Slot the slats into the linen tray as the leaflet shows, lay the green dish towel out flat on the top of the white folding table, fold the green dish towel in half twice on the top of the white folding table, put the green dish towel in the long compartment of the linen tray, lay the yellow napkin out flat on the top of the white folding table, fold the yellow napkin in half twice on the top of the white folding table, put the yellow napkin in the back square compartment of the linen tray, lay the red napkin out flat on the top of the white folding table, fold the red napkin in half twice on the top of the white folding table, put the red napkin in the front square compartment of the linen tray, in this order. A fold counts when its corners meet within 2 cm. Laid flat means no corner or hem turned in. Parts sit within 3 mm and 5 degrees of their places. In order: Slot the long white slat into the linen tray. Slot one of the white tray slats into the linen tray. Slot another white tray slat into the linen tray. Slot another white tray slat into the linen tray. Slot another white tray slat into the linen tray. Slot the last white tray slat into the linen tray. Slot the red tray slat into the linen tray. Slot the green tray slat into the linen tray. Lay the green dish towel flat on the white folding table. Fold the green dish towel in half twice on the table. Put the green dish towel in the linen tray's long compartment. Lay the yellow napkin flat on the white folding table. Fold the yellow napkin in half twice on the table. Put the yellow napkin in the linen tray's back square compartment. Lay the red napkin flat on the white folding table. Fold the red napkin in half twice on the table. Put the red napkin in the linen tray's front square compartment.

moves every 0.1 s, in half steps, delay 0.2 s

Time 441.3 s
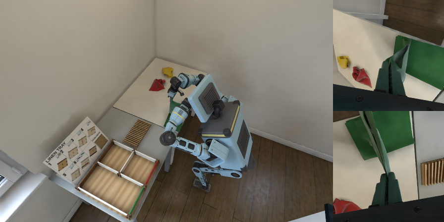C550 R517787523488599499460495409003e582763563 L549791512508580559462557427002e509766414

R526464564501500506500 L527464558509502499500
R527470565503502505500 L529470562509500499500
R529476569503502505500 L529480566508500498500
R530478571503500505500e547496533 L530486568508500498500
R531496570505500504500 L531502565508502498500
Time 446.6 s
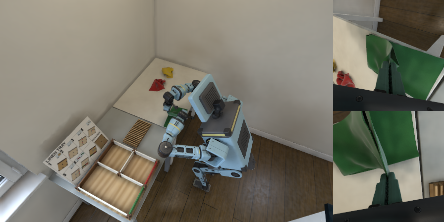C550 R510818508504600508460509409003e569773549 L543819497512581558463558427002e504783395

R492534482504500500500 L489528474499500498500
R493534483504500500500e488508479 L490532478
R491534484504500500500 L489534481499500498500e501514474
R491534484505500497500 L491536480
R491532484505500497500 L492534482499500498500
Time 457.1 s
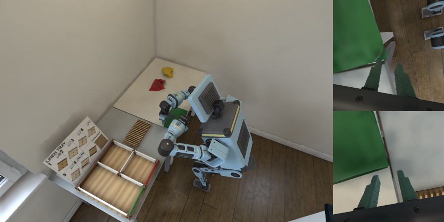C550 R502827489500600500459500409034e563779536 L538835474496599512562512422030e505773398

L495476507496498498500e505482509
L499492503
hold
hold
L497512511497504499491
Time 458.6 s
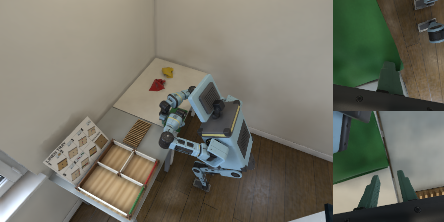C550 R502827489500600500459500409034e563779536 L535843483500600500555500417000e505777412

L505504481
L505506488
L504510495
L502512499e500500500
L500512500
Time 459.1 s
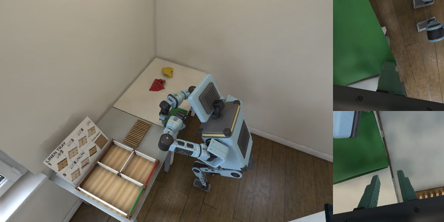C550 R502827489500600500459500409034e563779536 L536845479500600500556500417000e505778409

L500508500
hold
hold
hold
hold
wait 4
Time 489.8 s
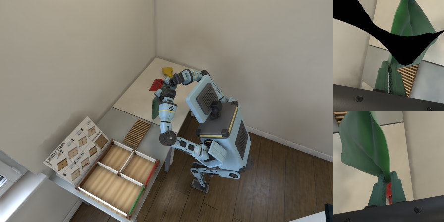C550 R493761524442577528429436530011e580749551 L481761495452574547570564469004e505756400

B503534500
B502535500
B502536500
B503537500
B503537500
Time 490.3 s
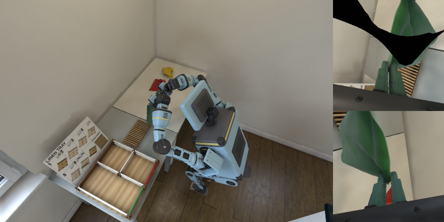C550 R484761508442577528429436530011e570749535 L471761479452574547570564469004e495756383

B503538501
B503538501
B504539500
B504539500
B503539500
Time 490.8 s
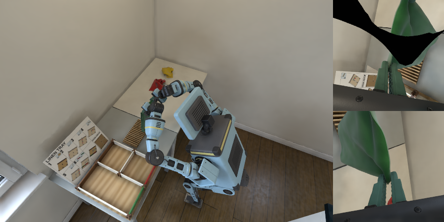C550 R473761489442577528429436530011e559749516 L460761460452574547570564469004e484756365

B503540500
B503540500
B503540500
B503540500
B504540500
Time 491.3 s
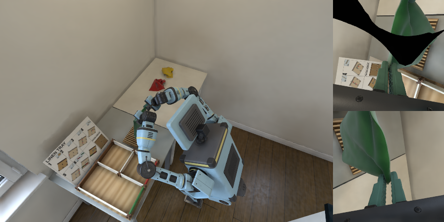C550 R461761470442577528429436530011e548749497 L449761441452574547570564469004e473756346

B504540500
B503540501
B503540501
B503540500
B503539500
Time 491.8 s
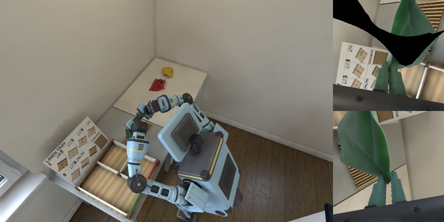C550 R450761451442577528429436530011e536749478 L437761422452574546570564470004e462756326

B503539500
B503538500
B503538500
B503537500
B503537500
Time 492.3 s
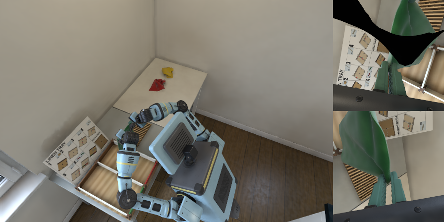C550 R439761432442577528429436530011e525749459 L426761403452574546570564470004e451756307

B503536500
B503535500
B503534500
B503533501
B503532501
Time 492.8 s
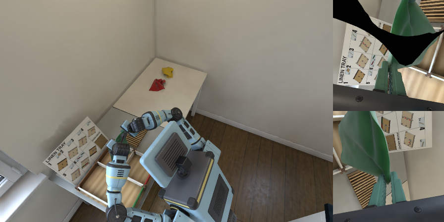C550 R429761415442577528429436530011e515749442 L416761386452574546570564470004e441756290

B502531500
B502530500
B502529500
B503527500
B503526500
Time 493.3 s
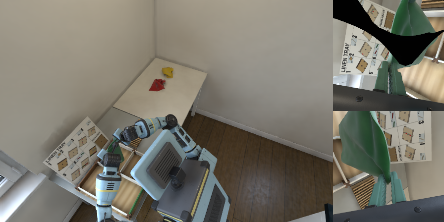C550 R420761399442577528429436530011e506749427 L407761370452574546570564470004e432756275

B502525500
B502524500
B502523500
B501521500
B501519500
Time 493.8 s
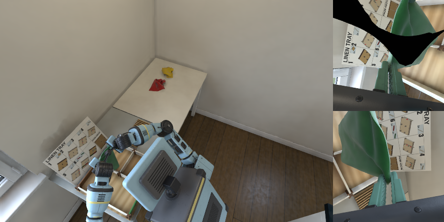C550 R413761387442577528429436530011e499749415 L400761358452574546570564470004e425756263

B502518500
B502517500
B501515500
B501514500
B501512500
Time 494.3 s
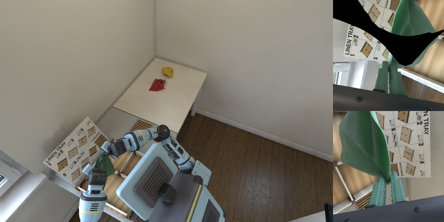C550 R407761378442577528429436530011e494749407 L395761349452574546570564470004e420756255

B501510500
B501509500
B500507500
B500505500
B500504500
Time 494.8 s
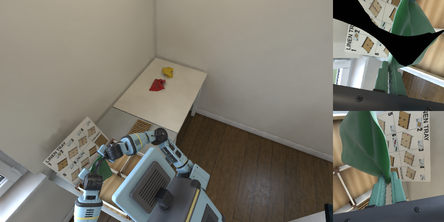C550 R404761373442577528429436530011e491749402 L392761344452574546570564470004e417756250

hold
hold
hold
hold
hold
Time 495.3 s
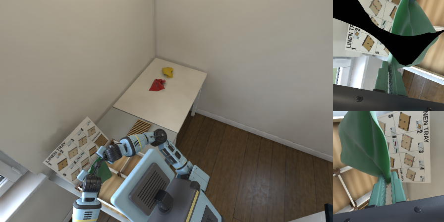C550 R404761372442577528429436530011e491749401 L391761343452574546570564470004e417756249

hold
hold
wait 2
R485504502 L485504502
R473506504499502498500 L471508503499500498500
R468510505 L465510504
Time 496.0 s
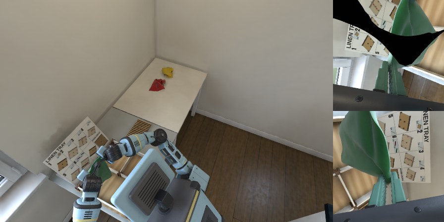C550 R404761372442577528429436530011e490750401 L391761343452574546570564470004e417756249

R471510505499500498500 L468510505499500498500
R474510506499500498500 L474512506498500497500
R475510508498500497500 L476514507
R477514509 L477516509499502498500
R481518507499500498500 L480518509498500497500
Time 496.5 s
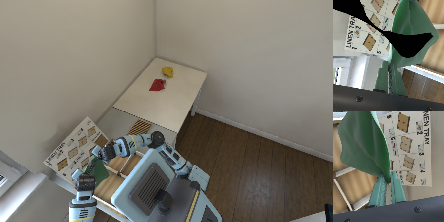C550 R395764374444578527428438531011e485752396 L383764344454576545572562469004e416759252

R482522508498500497500 L483520510498500497500
R482526508498500497500 L482522508498500497500
R485526506498500497500 L483524507498500497500
R489526504498500497500 L487526505498500497500
R495524503498500497500 L495524503498500497500
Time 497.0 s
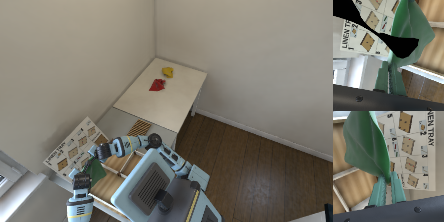C550 R390770376447581526426441532011e482755394 L377769347457579544574559467004e415761255

R501522502500500496500 L502522499498500497500
R508520498499500494500 L509520495498500497500
R513518495497500495500 L512518493497500495500
R518516492497500495500e509498511 L518516492499500494500
R523514489496500493500 L523514489498500492500
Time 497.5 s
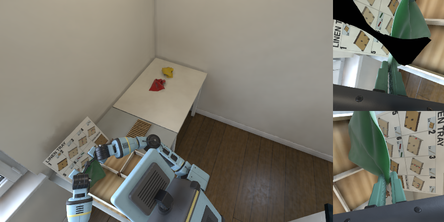C550 R390776376450583524423445533011e481758396 L377776347460581543576556466004e414764255

R530512485496500493500 L529512486495500491500
R537512483495500491500 L535510484495500491500
R537510483495500491500 L538510485496500493500
R534510483497500490500 L538510485496500493500
R530510485498500492500 L531510486495500491500
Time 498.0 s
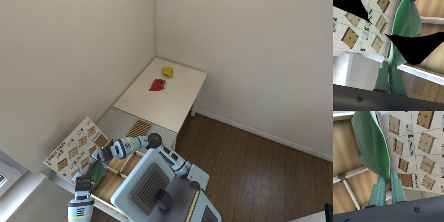C550 R398780372456587521420451535011e484758399 L385779343466585540580549465004e413765251

R525508488496500493500 L523508489496500493500
R517506493497500495500 L517508493497500495500
R510506497498500497500 L511506496498500497500
L505502497
R502500499499500498500
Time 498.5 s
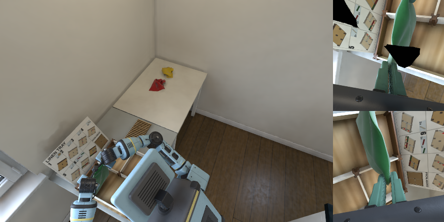C550 R405782369461590519417457536011e485759401 L392782340470588537582543463004e413766250

hold
hold
hold
hold
hold
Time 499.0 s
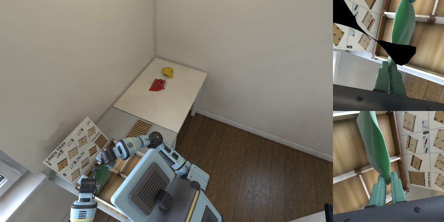C550 R405782369462591518417458537011e485759401 L392782340471588537583543463004e413766250

hold
hold
hold
hold
R500508500499500498500 L500510500500500496500
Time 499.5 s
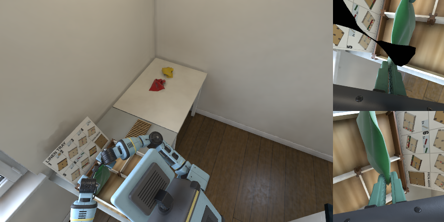C550 R405782369462591518417458536011e485759401 L392782340471588537583543463004e413766250

R500518500498500497500 L502518499
R500528500497500495500 L501526497498500497500
R500532500497500495500 L501532497497500495500
R502536499497500495500e499512505 L502536499496500493500
R502540499497500495500 L502538499497500495500
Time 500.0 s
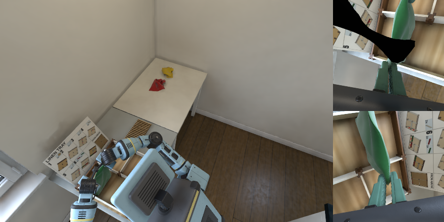C550 R405787369465592517416461537011e484761402 L393786340473589536584540463004e412768249

R503538501499500494500 L502538496497500495500
R503536498499500494500 L502534496497500495500
R507530496497500495500 L505530497497500495500
R508524498 L506524499498500497500e498506497
R506512499499500498500 L504514500
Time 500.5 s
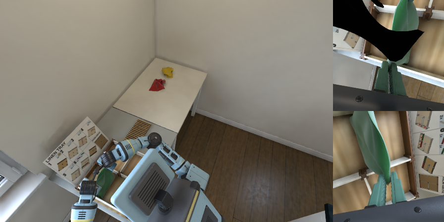C550 R406797369470594515414466538011e483766404 L393796339478592533586534462004e411773249

hold
hold
hold
hold
hold
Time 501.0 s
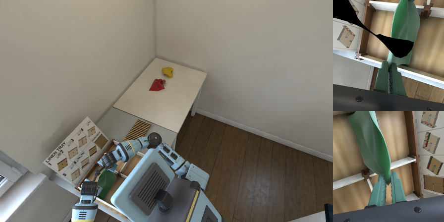C550 R407799368471595514413468538011e483766404 L394799339479592533586533461004e410774248

hold
R499498498
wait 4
R510504497 L510502497
R519508493 L518506492
R528514488 L527514487
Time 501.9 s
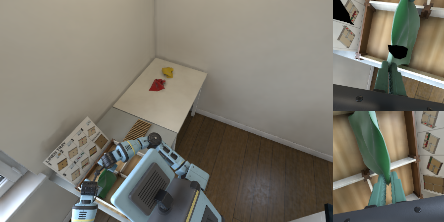C550 R407799368471595514414467538011e484766404 L394799339479592533586533461004e410774248

R532522484 L535524484
R539532480501498502500 L543534482502498499500
R545538478e515508521 L547538477503498501500
R545540478501498502500 L549540476501498502500
R542540480503498501500 L547542477501498502500
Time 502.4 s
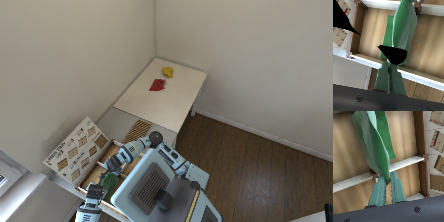C550 R416805364469594515414466537011e487769410 L404805335479592534586534463004e410777242

R542546480502498499500 L545544478500498500500
R542546480500498500500 L542544478502498499500
R544548481501498502500 L543546479503498501500
R544548481503498501500 L546546480501498502500
R540546481e503510505 L544546481
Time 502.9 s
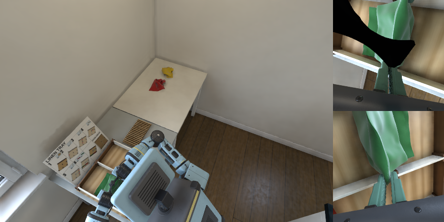C550 R428817358468593515413464535011e489774414 L416817329477591535587536465004e409782236

R537544483500498500500 L543546482501498502500e498514492
R537540483501496502500e500516504 L540542481
R537536483 L537536483503498501500
R533540485503498501500 L534542483
R527532487 L530534487501498502500
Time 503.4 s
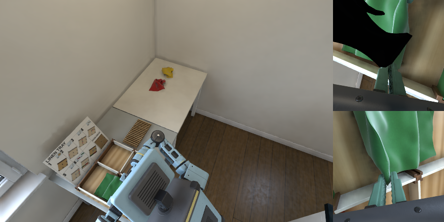C550 R439830353466593516413463533011e489778415 L428829324475590536587538467004e408788235

R525532488 L527532487501498502500
R523528491500498500500 L522526490
R518520494 L515520494
R511512496 L510514497
R506508499 L505506497
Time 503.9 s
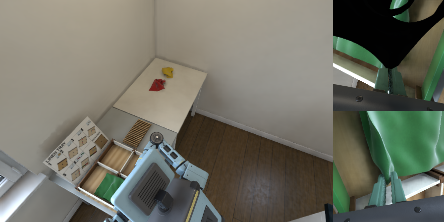C550 R446838350465592517413462531011e488782415 L436838320473589536587539469004e408792236

Le502492499
R500500500
hold
hold
hold
